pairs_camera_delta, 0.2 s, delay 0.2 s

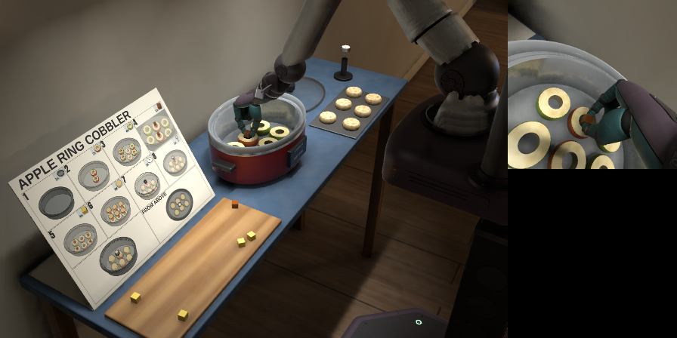R -15 -103 1515, 1 81 59, -85 -31 44, 3, tips 15 34 125, 15 59 126, 6 45 65, -10 42 57, -22 41 52. Base. Camera 890, -2 -81 -59

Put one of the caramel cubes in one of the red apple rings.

position x=+0 y=+3 z=+3 grip=-3 thumb thumb_x=+1 thumb_y=+8 thumb_z=-2 index index_x=+1 index_y=-9 index_z=-3 middle middle_x=+0 middle_y=+0 middle_z=+0 ring ring_x=+0 ring_y=+0 ring_z=+0 little little_x=+0 little_y=+0 little_z=+0
